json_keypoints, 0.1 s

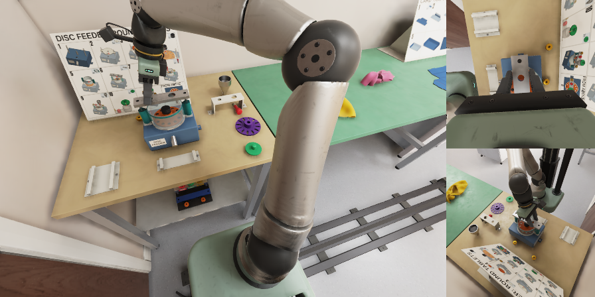R 494 218 174, -1 34 -94, 100 1 -1, 36. Base. Camera 4 128 485, 59 -18 -79, -29 -96 0
{"arm": {"points": [495.2, 176.7, 287.0, 466.3, 217.7, 174.5, 522.0, 218.0, 174.1]}, "base": [0.0, 0.0, 0.000]}

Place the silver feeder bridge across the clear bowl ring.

{"arm": {"points": [494.7, 177.2, 281.3, 483.5, 218.1, 168.6, 503.5, 218.2, 168.4]}, "base": [0.0, 0.1, 0.000]}
